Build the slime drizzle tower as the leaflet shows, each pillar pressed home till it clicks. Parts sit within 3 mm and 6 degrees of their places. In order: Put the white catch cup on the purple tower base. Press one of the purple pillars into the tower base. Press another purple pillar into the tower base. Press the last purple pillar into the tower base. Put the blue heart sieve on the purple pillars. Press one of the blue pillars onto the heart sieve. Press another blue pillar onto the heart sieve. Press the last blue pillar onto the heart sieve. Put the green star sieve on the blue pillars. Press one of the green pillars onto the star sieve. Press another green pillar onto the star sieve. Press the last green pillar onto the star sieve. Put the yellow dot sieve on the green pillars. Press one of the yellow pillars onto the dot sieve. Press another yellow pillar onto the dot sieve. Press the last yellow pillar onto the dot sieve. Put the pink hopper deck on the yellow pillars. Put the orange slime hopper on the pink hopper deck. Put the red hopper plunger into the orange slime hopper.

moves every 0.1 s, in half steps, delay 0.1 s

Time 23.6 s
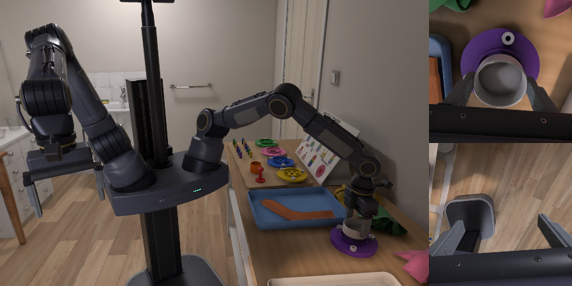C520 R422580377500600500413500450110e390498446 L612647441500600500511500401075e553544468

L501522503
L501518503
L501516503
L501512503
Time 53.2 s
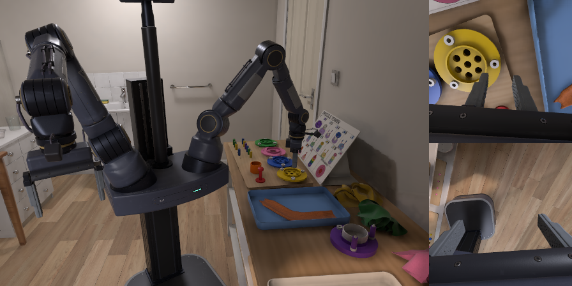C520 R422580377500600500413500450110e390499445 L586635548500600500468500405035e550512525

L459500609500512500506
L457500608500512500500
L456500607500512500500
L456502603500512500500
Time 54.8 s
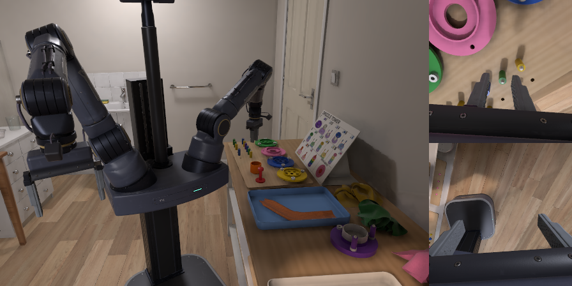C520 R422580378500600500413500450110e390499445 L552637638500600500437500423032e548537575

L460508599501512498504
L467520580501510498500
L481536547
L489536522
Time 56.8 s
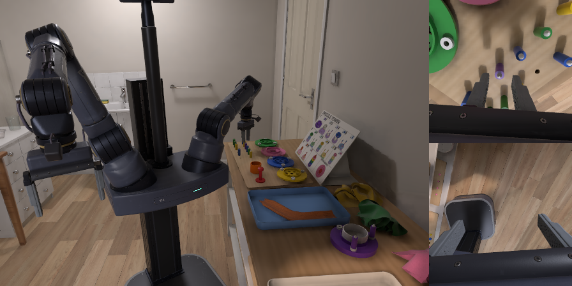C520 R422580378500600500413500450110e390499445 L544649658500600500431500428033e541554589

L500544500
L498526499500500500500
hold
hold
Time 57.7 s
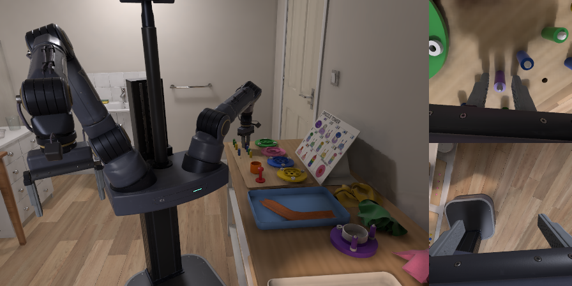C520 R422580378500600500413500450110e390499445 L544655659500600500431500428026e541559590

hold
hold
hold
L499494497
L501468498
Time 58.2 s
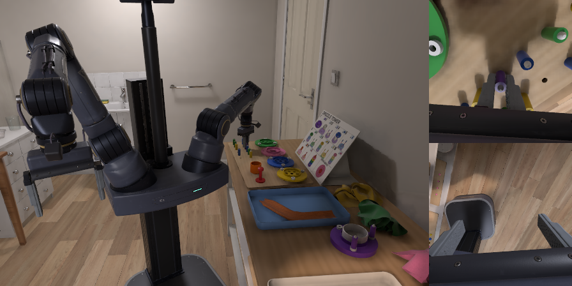C520 R422580378500600500413500450110e390499445 L544655659500600500431500428014e541558590

L503436495
L508412479
L511408459
L519432429
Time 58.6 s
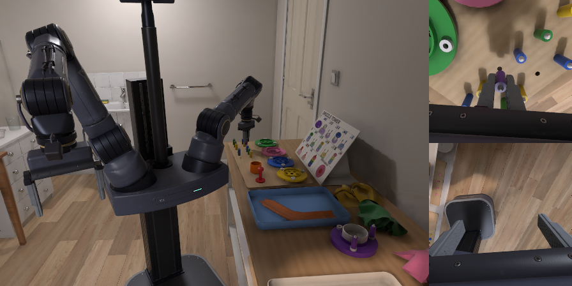C520 R422580378500600500413500450110e390499445 L546642656500600500431500428014e543546584

L527460404
L534484392
L535494393e527446428
L535500390
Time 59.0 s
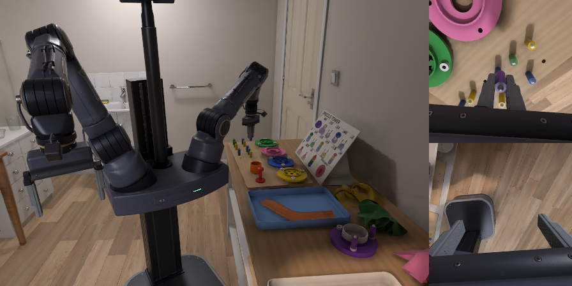C520 R422580378500600500413500450110e390499445 L551634639500600500431500428014e547534573

L532502391
L530502390
L531500388
L534500387
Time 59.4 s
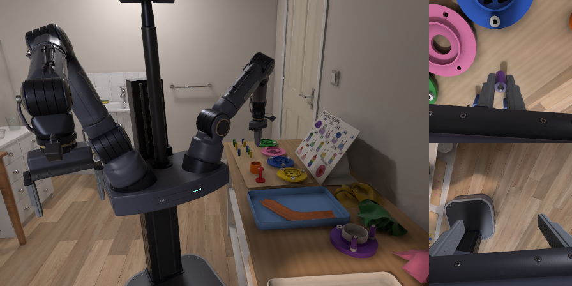C520 R422580378500600500413500450110e390499445 L559635613500600500431500428014e549521556

L535502393
L535504394
L533504393
L531504393
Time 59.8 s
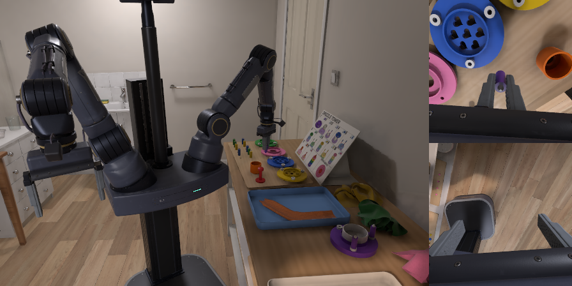C520 R422580377500600500413500450110e390499445 L566635590500600500431500428014e548514544

L530502390
L532502391
L532502391
L532504391
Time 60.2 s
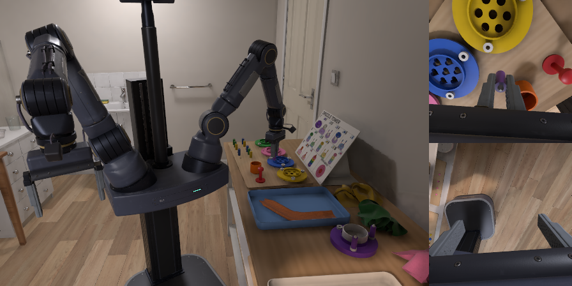C520 R422580377500600500413500450110e390499445 L573636567500600500431500428014e546510535

L530504390
L531506393e509500446
L530506390
L531506393
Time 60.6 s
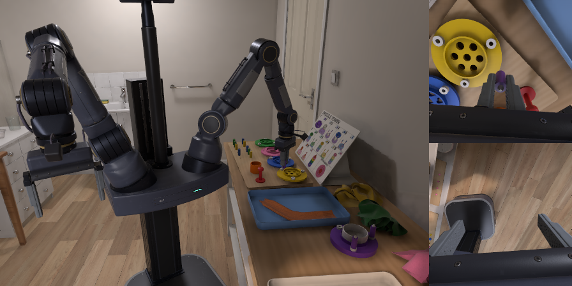C520 R422580377500600500413500450110e390499445 L580638543500600500431500428014e548510524

L530506394
L532506395
L535504394
L534504392
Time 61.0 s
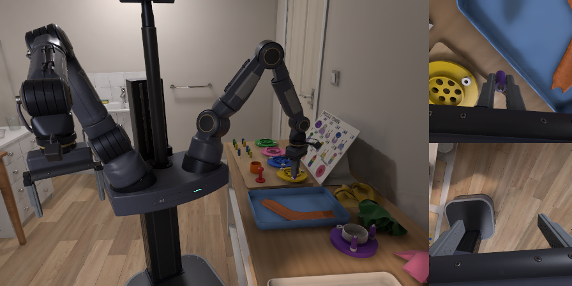C520 R422580377500600500413500450110e390499445 L586639521500600500431500428014e550512512

L534504392
L535502390
L532500391
L530500390e499526430
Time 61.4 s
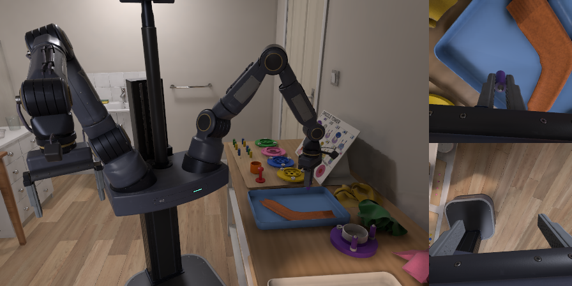C520 R422580377500600500413500450110e390499445 L594640498500600500431500428014e551517498

L530502390
L532502391
L533502393
L534504392
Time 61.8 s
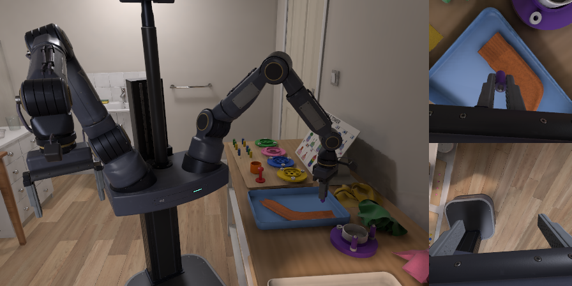C520 R422580377500600500413500450110e390499446 L600640474500600500431500428014e551524484

L529508401
L521524426
L511534459
L505528485
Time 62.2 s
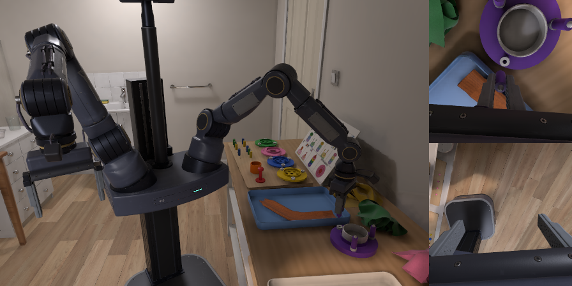C520 R422580377500600500413500450110e390499446 L606644456499600501431500428014e552533476

hold
hold
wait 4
L500498504
hold
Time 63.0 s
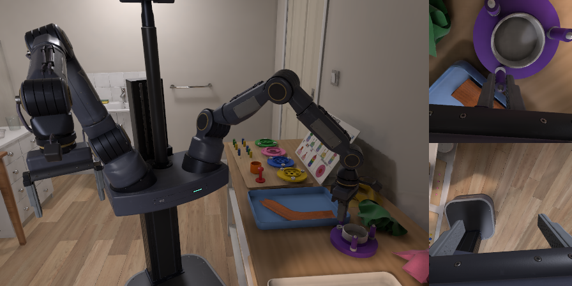C520 R422580377500600500413500450110e390499446 L606647455500600500431500428014e553534475

hold
hold
L495508502
L493516501
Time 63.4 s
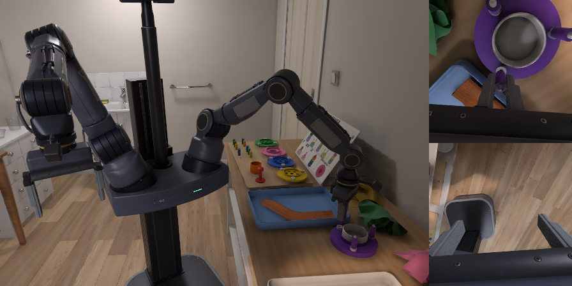C520 R422580377500600500413500450110e390499446 L606647455500600500431500428014e553534475

L495520502
L497518501
L499516502
L499514502
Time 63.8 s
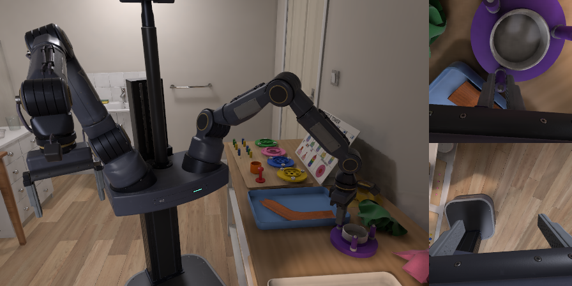C520 R422580377500600500413500450110e390499446 L606651455500600500431500428014e554537474

hold
hold
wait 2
L499510502500500500515
L499510502500500500514
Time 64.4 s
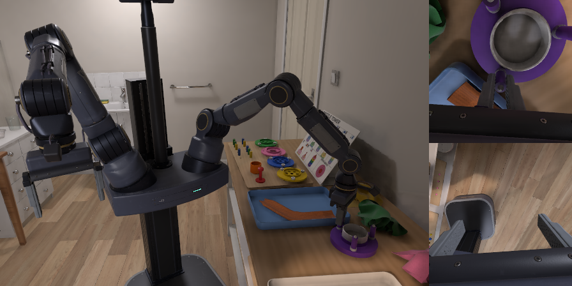C520 R421580377500600500413500450110e390499445 L606651455500600500431500428014e554537474

hold
L500506500
L500492500
L499462502
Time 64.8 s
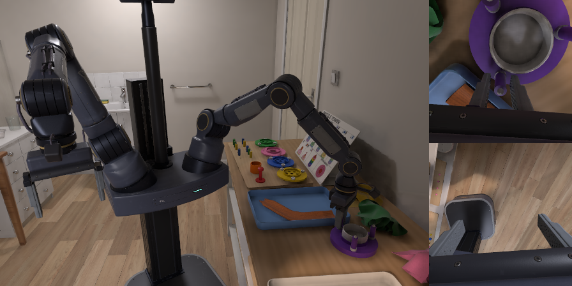C520 R422580377500600500413500450110e390499446 L606652455500600500431500428028e554538474

L500432504e479462507
L496408516
L489406535500498500507
L487434572
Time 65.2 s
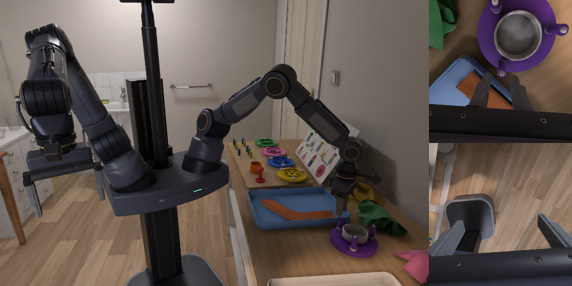C520 R422580377500600500413500450110e390499446 L605636458500600500431500428028e549526479

L486476600500496500514
L483502615502494501500
L482506614502494501519
L481506615500496500500
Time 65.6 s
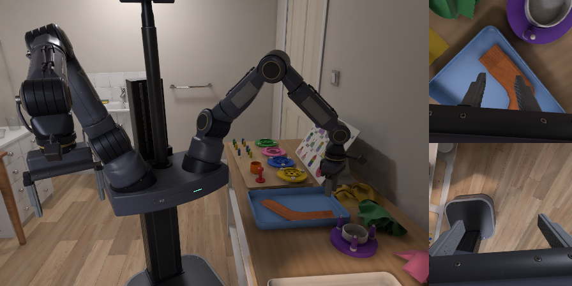C520 R422580377500600500413500450110e390499446 L602633480500600500434500425048e549518491

L482506618500496500506
L485506620500494500500e509488554
L489506617500494500506e509492549
L487504616500494500500
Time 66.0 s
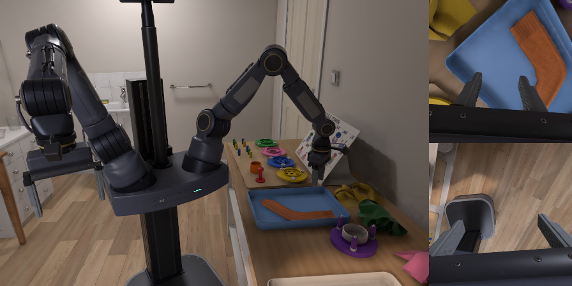C520 R422580377500600500413500450110e390499445 L599635505500600500436500423060e550515503

L483504616500494500506
L482506614
L482506618502496501506
L483504616500494500500
